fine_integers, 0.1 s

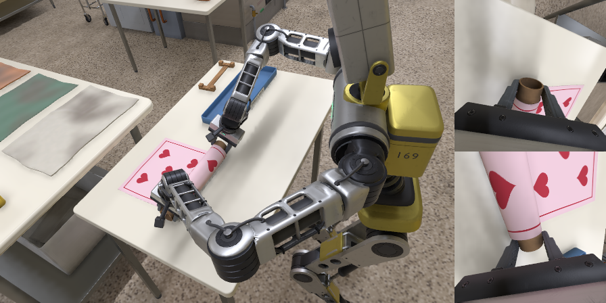R 474 -78 855, 39 -11 -91, 88 -24 41, 46. L 556 219 855, 39 -11 -91, 88 -24 41, 46. Base. Camera 137 688 1668, 27 -65 -71, -96 -25 -13
47355,-7843,85527,22163,16834,3537,4643,55603,21945,85495,22163,16840,3582,4644,0,0,0

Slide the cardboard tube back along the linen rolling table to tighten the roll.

46809,-7654,85752,22577,17136,3145,4196,55090,22041,85821,22578,17142,3191,4199,8,-1,-1
